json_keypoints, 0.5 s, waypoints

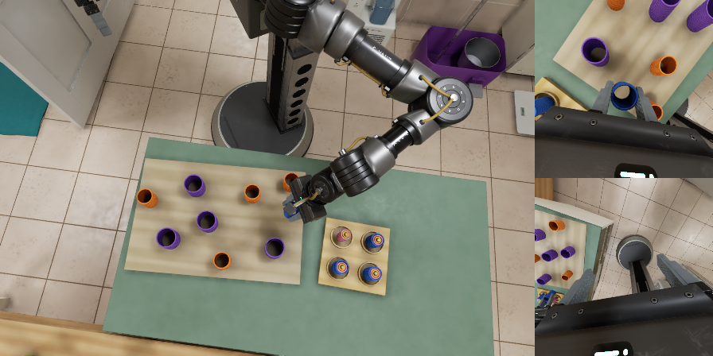R 453 59 428, 0 0 -100, 0 -100 0, 110. L 202 612 141, 39 -4 -92, -8 -100 1, 37. Camera 363 748 1101, -14 -25 -96, -91 41 3
{"right": {"points": [453.1, 59.5, 547.5, 453.0, 124.4, 427.5, 453.0, -5.6, 427.5]}, "left": {"points": [155.6, 616.1, 251.3, 199.8, 583.2, 140.9, 204.3, 640.4, 140.6]}}

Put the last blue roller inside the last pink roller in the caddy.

{"right": {"points": [453.0, 59.5, 547.5, 452.9, 124.5, 427.5, 452.9, -5.5, 427.6]}, "left": {"points": [42.5, 704.1, 249.2, 95.3, 707.9, 138.8, 70.1, 749.0, 138.7]}}
